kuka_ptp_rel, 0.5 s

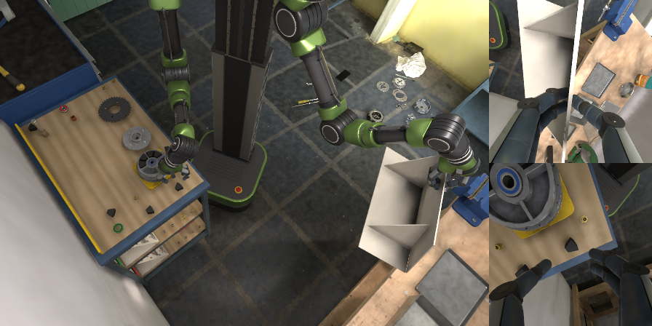R joints -30 4 95 -38 -90 -103, 475 -65 965, -2 2 -100, -64 77 3, 55, tips 0 -37 145, 12 35 147, -12 36 146. L joints 60 41 103 -20 -94 -165, 342 782 1344, 2 23 -97, 7 97 23, 0, tips 0 6 145, 12 -7 146, -12 -8 146. Torso joints 810. Base. Camera 904 296 2176, -44 -9 -89, -33 94 7

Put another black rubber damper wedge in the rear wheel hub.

R: PTP_REL {A1 1.58, A2 -4.81, A3 0.61, A4 7.57, A5 22.60, A6 -24.60}
R: GRIP(55.7)
L: PTP_REL {A1 -0.03, A2 0.01, A3 -0.07, A4 -0.03, A5 0.04, A6 0.02}
